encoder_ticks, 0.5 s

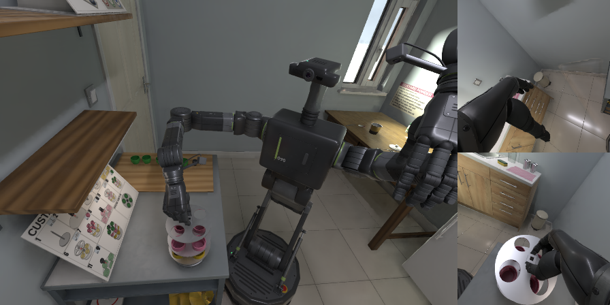R joints 90 59 -87 100 101 -54 7, 489 -191 191, -16 23 -96, 81 59 1, 7, tips 14 30 124, 16 60 125, 6 45 63, -10 43 56, -22 42 51. L joints 131 40 -67 80 88 -115 40, 421 244 579, 0 0 -100, -100 0 0, 96, tips 15 12 123, 21 -106 124, 4 -106 125, -13 -107 122, -28 -104 102. Torso joints 324. Base. Camera 823 132 783, -72 -42 -56, -55 83 9
3070,2718,1064,3190,3199,1439,2132,7,14,30,124,16,60,125,6,45,63,-10,43,56,-22,42,51,3540,2504,1285,2958,3045,742,2498,96,15,12,123,21,-106,124,4,-106,125,-13,-107,122,-28,-104,102,324,0,0,2048

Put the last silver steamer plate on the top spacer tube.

3053,2718,1059,3191,3189,1455,2129,0,15,41,121,17,50,122,6,45,63,-10,43,56,-22,42,51,3540,2504,1285,2958,3045,742,2498,96,15,12,123,21,-106,124,4,-106,125,-13,-107,122,-28,-104,102,324,0,0,2048
